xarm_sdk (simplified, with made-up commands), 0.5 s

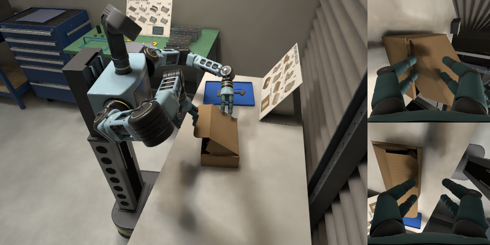R 300 -51 1003, 15 7 -99, -98 -13 -16, 50, tips 18 -33 131, 19 33 131, -19 33 131, -19 -33 131. L 472 119 916, 2 -87 -50, 1 -50 87, 48, tips 19 33 131, 19 -31 131, -19 -31 131, -19 33 131. Base. Camera 437 -797 1687, -14 73 -67, 99 14 -6
right.set_servo_cartesian([300.5, -51.4, 1003.2, -170.8, 2.9, -81.7])
right.set_gripper_position(377)
right.move_thumb(18.2, -32.6, 130.9)
right.move_index(18.6, 33.2, 130.9)
right.move_middle(-18.6, 33.0, 131.3)
right.move_ring(-18.6, -32.8, 130.9)
left.set_servo_cartesian([472.2, 118.9, 915.7, 120.0, 0.0, 1.3])
left.set_gripper_position(364)
left.move_thumb(18.6, 33.1, 130.8)
left.move_index(18.6, -31.0, 131.0)
left.move_middle(-18.6, -31.0, 131.0)
left.move_ring(-18.6, 32.6, 131.1)
base.move(0.0, 0.0, 0.0)

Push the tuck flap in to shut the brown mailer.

right.set_servo_cartesian([295.1, -38.7, 946.6, -176.8, -0.2, -88.6])
right.set_gripper_position(379)
right.move_thumb(18.2, -32.7, 130.9)
right.move_index(18.6, 33.3, 130.9)
right.move_middle(-18.6, 33.3, 131.3)
right.move_ring(-18.6, -32.4, 130.8)
left.set_servo_cartesian([472.8, 119.0, 913.0, 120.1, -0.1, 1.4])
left.set_gripper_position(415)
left.move_thumb(18.6, 33.0, 131.2)
left.move_index(18.6, -38.0, 131.1)
left.move_middle(-18.6, -38.0, 131.2)
left.move_ring(-18.6, 28.5, 130.3)
